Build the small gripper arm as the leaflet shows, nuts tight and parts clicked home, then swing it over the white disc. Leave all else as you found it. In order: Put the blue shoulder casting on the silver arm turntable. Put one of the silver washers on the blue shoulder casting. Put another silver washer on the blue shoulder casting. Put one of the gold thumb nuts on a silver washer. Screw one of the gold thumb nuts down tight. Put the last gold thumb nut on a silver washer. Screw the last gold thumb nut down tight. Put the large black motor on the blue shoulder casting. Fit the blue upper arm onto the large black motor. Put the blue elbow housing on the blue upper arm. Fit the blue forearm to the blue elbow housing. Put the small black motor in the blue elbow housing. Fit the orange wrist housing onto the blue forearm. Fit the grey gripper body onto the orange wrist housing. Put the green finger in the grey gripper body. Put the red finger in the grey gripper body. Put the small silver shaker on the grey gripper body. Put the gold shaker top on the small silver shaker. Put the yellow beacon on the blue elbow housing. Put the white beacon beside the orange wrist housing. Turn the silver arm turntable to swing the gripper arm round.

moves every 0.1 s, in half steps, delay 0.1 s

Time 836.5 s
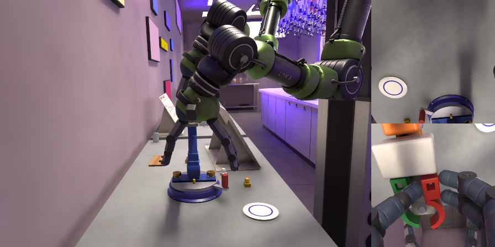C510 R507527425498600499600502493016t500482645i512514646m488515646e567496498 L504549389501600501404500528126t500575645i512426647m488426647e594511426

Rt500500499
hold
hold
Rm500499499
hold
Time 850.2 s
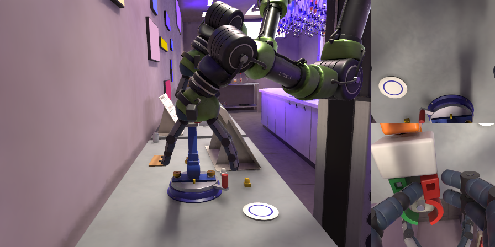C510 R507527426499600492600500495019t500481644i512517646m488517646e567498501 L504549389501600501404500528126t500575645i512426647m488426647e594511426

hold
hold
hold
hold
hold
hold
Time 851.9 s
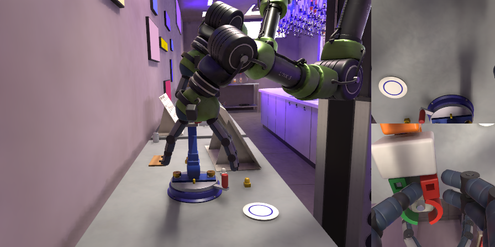C510 R507527425499600492600500495019t500481644i512517646m488517646e567498501 L504549389501600501404500528126t500575645i512426647m488426647e594511426

R501496504
R499494504
R499492504
R499490504
hold
hold
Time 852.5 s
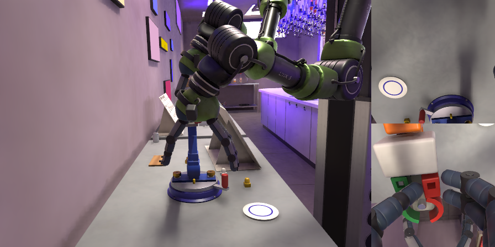C510 R506526426499600492600500495020t500480645i512517646m488517646e567498501 L504549389501600501404500528126t500575645i512426647m488426647e594511426

Ri500502500m500502500
Ri500503500
Rt500499501m500503501
Ri500502501
R501496502t500499501
R501492502t500499500
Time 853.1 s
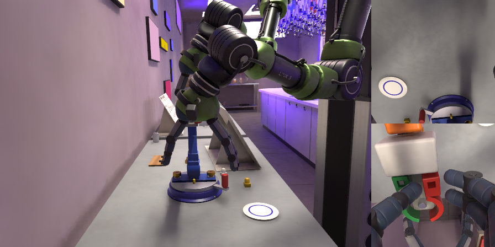C510 R506525426499600492600500495024t500479645i512520647m488520647e567498501 L504549389501600501404500528126t500575645i512426647m488426647e594511426

R501488504
R506488505
R510490505
R514492506
R514494506
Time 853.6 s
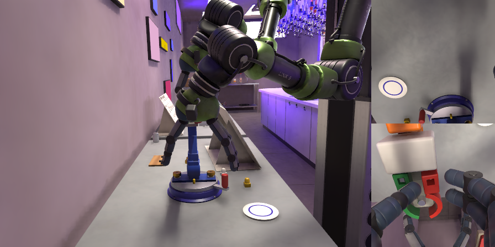C510 R507524426499600492600500495025t500479645i512520647m488520647e567497501 L504549389501600501404500528126t500575645i512426647m488426647e594511426

R514494506
R515498508
R515500508
R514500506
hold
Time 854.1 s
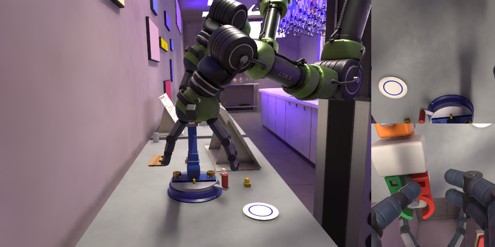C510 R510523427499600492600500496025t500478645i512520647m488520647e568499502 L504549389501600501404500528126t500575645i512426647m488426647e594511426

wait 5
R503498503
hold
hold
R505500503t500502500
R506502505
R507506504
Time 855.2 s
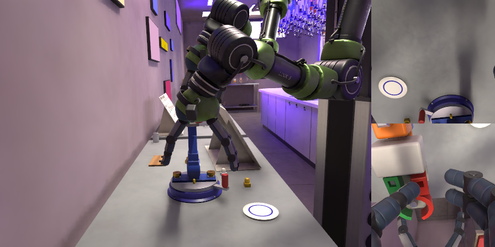C510 R510524427499600492600500495026t500478646i512520647m488520647e569499502 L504549389501600501404500528126t500575645i512426647m488426647e594511426

R507508504
R505508503
R503508503
R503508503
R503508503t500502499
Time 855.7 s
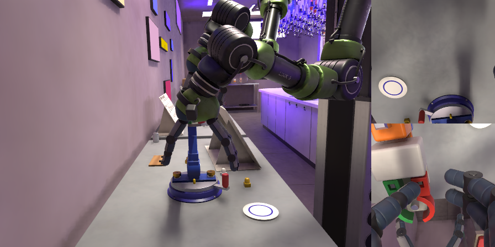C510 R511525427499600492600500495026t500478646i512520647m488520647e569499502 L504549389501600501404500528126t500575645i512426647m488426647e594511426

R505510503
R503510503
R503510503
Rt500500501
R502498501
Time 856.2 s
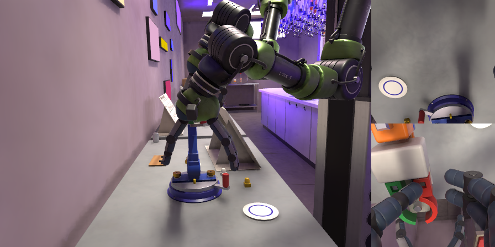C510 R511526427499600492600501495023t500480644i512520647m488520647e569500502 L504549389501600501404500528126t500575645i512426647m488426647e594511426

R503498503t500499501
Rt500498501
Rt500498501
hold
Rt500498501
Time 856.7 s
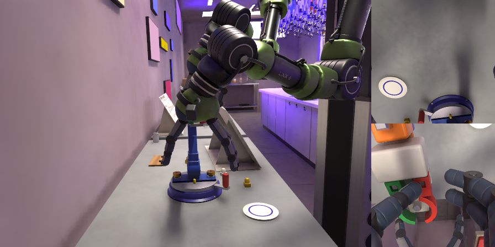C510 R511525427499600492600500495025t500479646i512520647m488520647e569500502 L504549389501600501404500528126t500575645i512426647m488426647e594511426

hold
R501500504
R501492504
R501482504
R501470504t500499500
R501460504
R501452502t500500499
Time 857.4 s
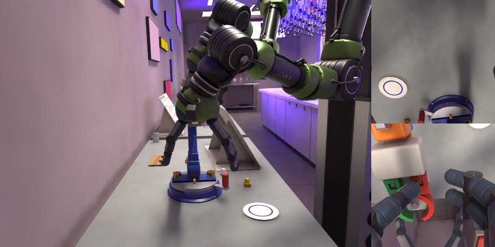C510 R511523427500600492600500496026t500478646i512520647m488520647e569499502 L504549388501600501404500528126t500575645i512426647m488426647e594511426

R501450502
R501456504t500501500
R501466504
hold
hold
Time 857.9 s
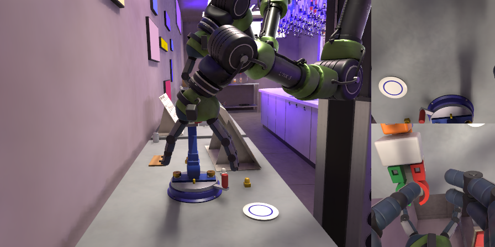C510 R511514427499600492600500495025t500478646i512520647m488520647e567497499 L504549389501600501404500528126t500575645i512426647m488426647e594511426

R501496504
hold
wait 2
L504498501 B501499500
L506498500 B502498500
L510498499 B503497500
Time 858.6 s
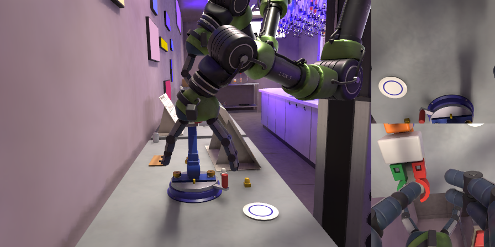C510 R511514427499600492600500495025t500478646i512520647m488520647e567497499 L504549389500600501404500528126t500575645i512426647m488426647e594511427

L511498497 B504496500
R501498504 L515498495 B505495500
L519498492 B506494500
L522498491 B507493500
L526498488 B508492500
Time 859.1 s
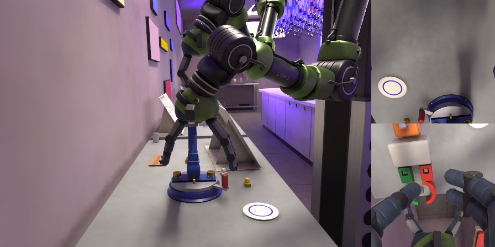C510 R508514429500600492600500495025t500478646i512520647m488520647e564497501 L503549389501600501404500528126t500575645i512426647m488426647e592512428

L528498488 B508492500
L531498486 B509491500
L533498484 B510490500
L535498483 B511489500
L535498483 B511489500
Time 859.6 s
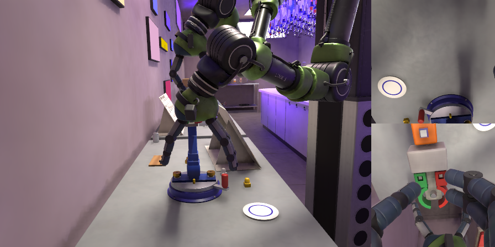C510 R502513433499600492600500496025t500478646i512520647m488520647e557497505 L503549389500600501404500528126t500575645i512426647m488426647e589513433

L536498481 B511489500
L540498480 B511488500
L540498480 B512488500
L540498480 B512488500
L538498482 B512488500
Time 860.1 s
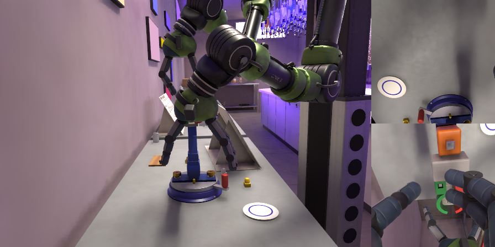C510 R495514437499600492600500495025t500478646i512520647m488520647e551497509 L503549389500600501404500528126t500575645i512426647m488426647e586514436

L540498480 B512488500
L538498482 B512489500
L538498480 B511489500
L537498483 B510489500
L537498483 B510489500
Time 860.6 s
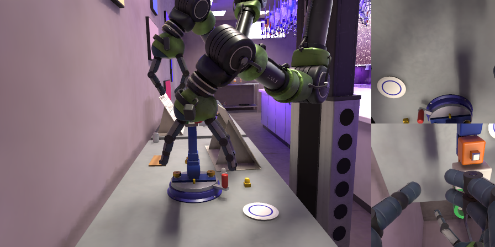C510 R486514442500600492600500495025t500478646i512520647m488520647e542497514 L503549389500600501404500528126t500575645i512426647m488426647e581515442

L533498486 B510490500
L531498486 B509491500
L528498488 B508492500
L526498488 B507493500
L524498489 B506494500
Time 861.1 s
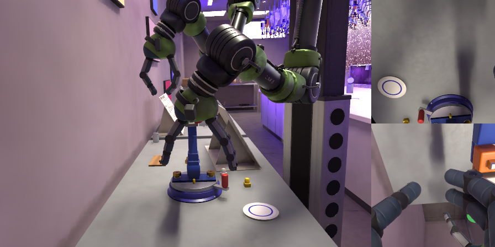C510 R481514445500600492600500495025t500478646i512520647m488520647e538497517 L503549389500600501404500528126t500575645i512426647m488426647e578515445

L520498492 B505495500
L517498493 B504496500
L513498496 B503497500
L510498497 B502498500
hold
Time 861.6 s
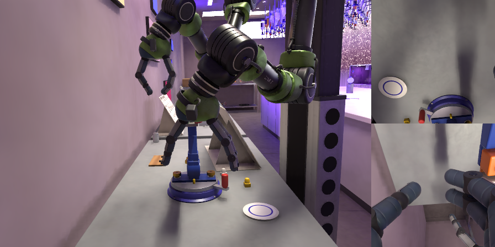C510 R478514447500600492600500496025t500478646i512520647m488520647e534497519 L504549389501600501404500528126t500575645i512426647m488426647e576515447

hold
hold
R500506527500504500500t500495500i500505500m500506500 L485498507500508500500t500494500i500506500m500506500
R496516556502508499500t500486500i500514500m500514500 L468496512502518499500t500488500i500512500m500512500
R488526591504514499500t500481500i500519500m500519500 L443494519502530499500t500488500i500512500m500512500
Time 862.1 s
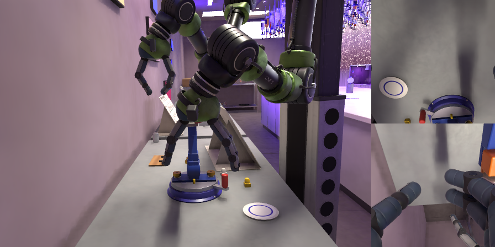C510 R478514448499600492600500495030t500476646i512522647m488523647e534498521 L503549388501600501404500529125t500572646i512430647m488430647e575515446

R482530614506518498500 L429490528504540499500t500489500i500511500m500511500
R479534625506520498500 L420486539504544501500t500489500i500511500m500511500
R480538627506522498500 L419484551504546501500t500489500i500511500m500511500
R482538627504522499500 L423482563502546501500t500489500i500511500m500511500
R484536626503522497500 L428480572502546501500t500489500i500511500m500511500
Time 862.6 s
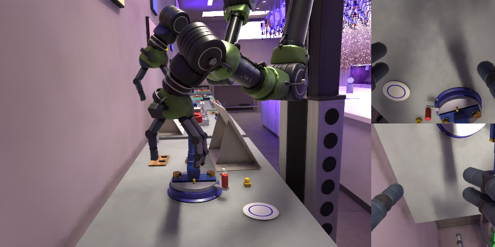C510 R474520469500600495599499483063t500459646i512539647m488539647e536505532 L490548394502600503415500552092t500555646i512446647m488446647e566512441

R480534627503522497500 L433480583501546502500t500489500i500511500m500511500
R475532626506522498500 L437480596501546502500t500489500i500511500m500511500
R475530626506522498500 L444484613498546501500t500498500i500501500m500501500
R478526628504522499500 L450484626498544501500t500492499i500506499m500506499
R479528630504522499500 L461486633498542501500t500497500i500503500m500503500
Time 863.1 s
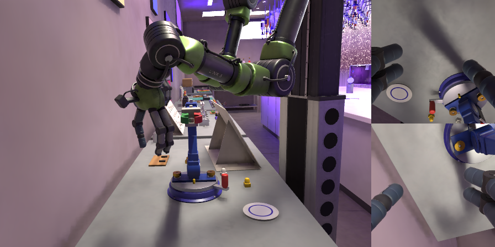C510 R469528497501600498594498466064t500459646i512540647m488540647e540512549 L475544414502600502439500579064t500541646i512460647m488460647e556509443

R477528632504522499500 L470486636496540501500t500495500i500505500m500505500
R478530634504522499500 L481488637496538501500t500493499i500505500m500505500
R480528634504522499500 L487492638496536501500t500483496i500513498m500513498
R482526635504522499500 L495496635496536501500t500496499i500504499m500504499
R485524636504522499500 L501498634496534501500t500505501i500498500m500498500
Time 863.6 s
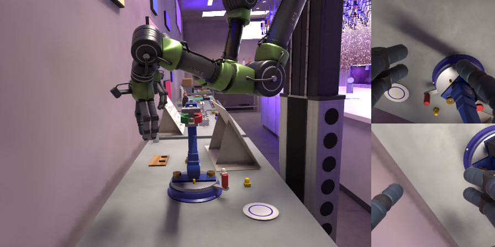C510 R464534524502600499588498452064t500459646i512540647m488540647e545516560 L470542441502600498463502593039t500527644i512470646m488470646e554510453

R487524636502522501500 L506500632496534501500
R488524633502522501500 L511500633497532503500i500496501m500496501
R490528633502524501500 L515498631497532503500
R488530633504524499500 L518500630497532503500
R488534633504524499500 L526504628499530502500
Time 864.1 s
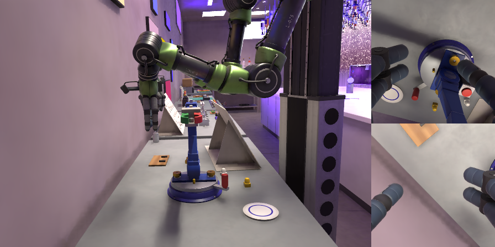C510 R461539551502600500579498439064t500459646i512540647m488540647e550517567 L471542468499600495486505599052t500535645i512466647m488466647e556511462

R485532632502524501500 L532508626499530502500
R489532629502524501500 L540512626499530502500
R490532626502524501500 L544514627499530502500
R489536622502522501500 L547520628499530502500
R488536621502522501500 L545524628500530500500
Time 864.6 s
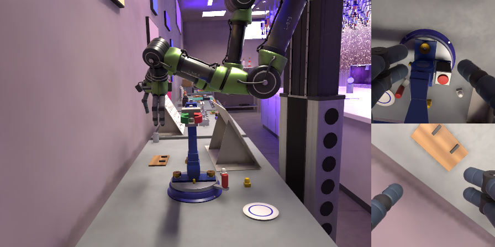C510 R459546575503600500569498427064t500459646i512540647m488540647e551517570 L477544492497600493505507600052t500535645i512466647m488466647e560513468

R488538621502522501500 L544532627500530500500
R489540624502524501500 L543538623502530499500
R491540628502524501500 L544544618502532499500
R491540630502522501500 L543548614504532499500
R493540630502522501500 L545552614504530499500
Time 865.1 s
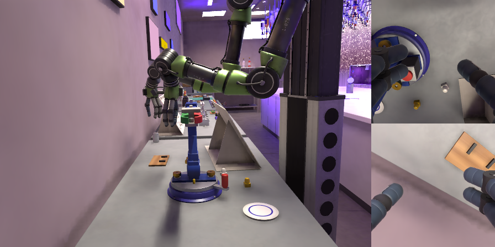C510 R456554601503600500556499417064t500459646i512540647m488540647e548517574 L486551517495600493527508596052t500535645i512466647m488466647e563513475

R493540628502522501500 L543556614506530498500
R492538626502522501500 L542562613505528496500
R490536626501520504500 L540564611505528494500
R488532627501520504500 L539568607505528494500
R489528629501520502500 L535572602507526494500
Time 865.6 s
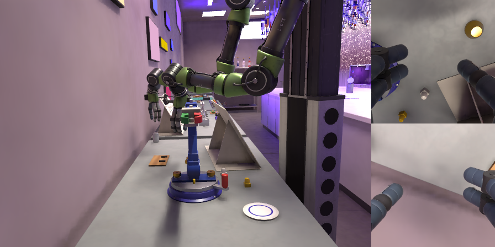C510 R454563628502600500542499409064t500459646i512540647m488540647e541515580 L494563541496600496546505588052t500535645i512466647m488466647e561512482

R492526632502520501500 L534582586505522494500
R494526631502518501500 L530588564505518494500
R493532623502516501500 L520582538
R491536607501514502500 L512566517
R490542578501510502500 L506540505
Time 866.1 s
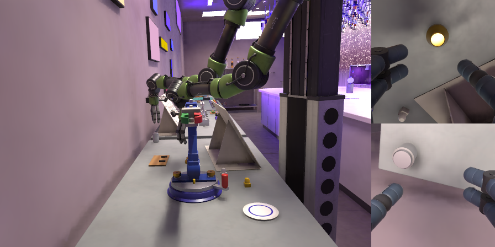C510 R451570657502600500529500404064t500459646i512540647m488540647e528508595 L500581558500600499560501580052t500535645i512466647m488466647e555507492

R489544547
R494532521 L501506498
R498516507
hold
L504498499
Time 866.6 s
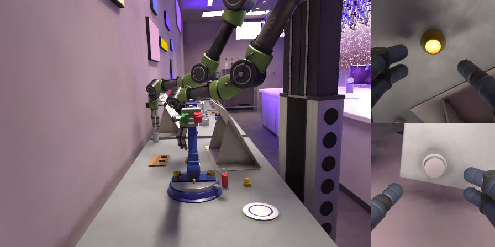C510 R449577666501600500526500403064t500459646i512540647m488540647e523504600 L500585559500600499560500580052t500535645i512466647m488466647e555506493

R502498499
hold
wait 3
R503496495 L501500496
hold
hold
